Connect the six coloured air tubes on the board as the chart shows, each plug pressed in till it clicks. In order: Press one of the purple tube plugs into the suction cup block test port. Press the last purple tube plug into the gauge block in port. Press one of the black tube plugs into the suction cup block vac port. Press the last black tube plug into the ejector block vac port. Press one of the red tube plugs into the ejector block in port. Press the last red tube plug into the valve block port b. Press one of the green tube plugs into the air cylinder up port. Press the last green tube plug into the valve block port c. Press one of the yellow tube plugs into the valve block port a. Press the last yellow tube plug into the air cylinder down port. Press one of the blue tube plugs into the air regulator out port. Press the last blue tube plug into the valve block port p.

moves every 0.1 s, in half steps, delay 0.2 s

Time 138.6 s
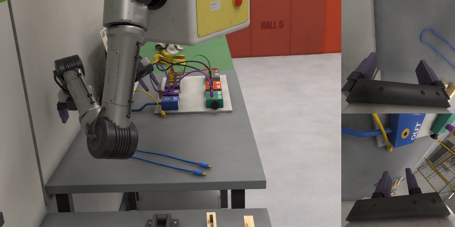C521 R475642689551574456586457528036e513555717 L423633586502597524599501486094e459618507

R500536500e501538502 L500536500e498542501
R500524500e503528505 L500526500e495540503
R500510500
hold
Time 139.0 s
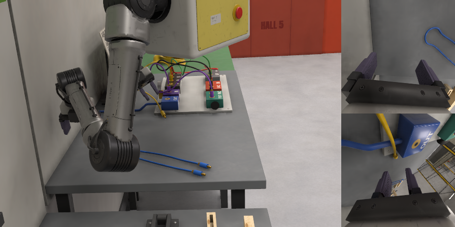C521 R475650689551574456586457528036e513563717 L424642585502597524599501486094e459626507

hold
hold
hold
R505508493503502501486 L500500500
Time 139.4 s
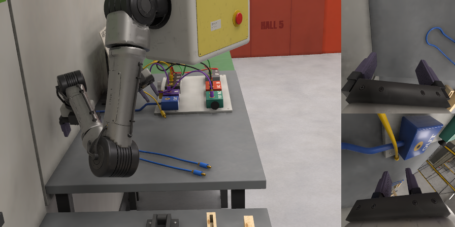C521 R475651689551574456586457528036e513563717 L423642586502597524599501486094e459627507

R511516483504504500500
R519524472506506499500
R522530465506506499500
R525532466507506501500
